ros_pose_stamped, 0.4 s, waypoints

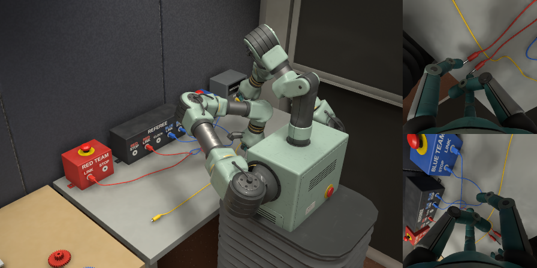R 504 -337 170, 50 0 -87, -87 0 -50, 33, tips 0 28 102, 20 11 146, -19 12 147. L 327 -175 64, 21 -1 -98, 98 -5 21, 34, tips 0 -29 102, 20 -12 147, -20 -11 146. Base. Camera -485 952 1027, 58 -62 -53, -73 -69 1
right_pose: {position: {x: 0.5035, y: -0.3369, z: 0.1697}, orientation: {x: -0.683, y: 0.683, z: -0.184, w: 0.183}}
right_gripper: {position: 0.0331}
right_thumb: {thumb_x: 0.0000, thumb_y: 0.0279, thumb_z: 0.1022}
right_index: {index_x: 0.0201, index_y: 0.0112, index_z: 0.1463}
right_middle: {middle_x: -0.0194, middle_y: 0.0117, middle_z: 0.1467}
left_pose: {position: {x: 0.3272, y: -0.1749, z: 0.0640}, orientation: {x: 0.719, y: 0.686, z: 0.076, w: 0.076}}
left_gripper: {position: 0.0337}
left_thumb: {thumb_x: 0.0000, thumb_y: -0.0289, thumb_z: 0.1021}
left_index: {index_x: 0.0199, index_y: -0.0116, index_z: 0.1465}
left_middle: {middle_x: -0.0199, middle_y: -0.0110, middle_z: 0.1463}
base: {forward: 0.0000, left: 0.0000, turn_left: 0.000}

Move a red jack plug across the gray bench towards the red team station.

right_pose: {position: {x: 0.5036, y: -0.3369, z: 0.1695}, orientation: {x: -0.683, y: 0.683, z: -0.184, w: 0.183}}
right_gripper: {position: 0.0329}
right_thumb: {thumb_x: 0.0000, thumb_y: 0.0280, thumb_z: 0.1021}
right_index: {index_x: 0.0191, index_y: 0.0106, index_z: 0.1454}
right_middle: {middle_x: -0.0192, middle_y: 0.0120, middle_z: 0.1464}
left_pose: {position: {x: 0.3559, y: -0.1736, z: 0.0157}, orientation: {x: 0.703, y: 0.703, z: 0.077, w: 0.073}}
left_gripper: {position: 0.0341}
left_thumb: {thumb_x: 0.0000, thumb_y: -0.0288, thumb_z: 0.1022}
left_index: {index_x: 0.0206, index_y: -0.0110, index_z: 0.1459}
left_middle: {middle_x: -0.0206, middle_y: -0.0110, middle_z: 0.1462}
base: {forward: 0.0001, left: 0.0001, turn_left: 0.000}
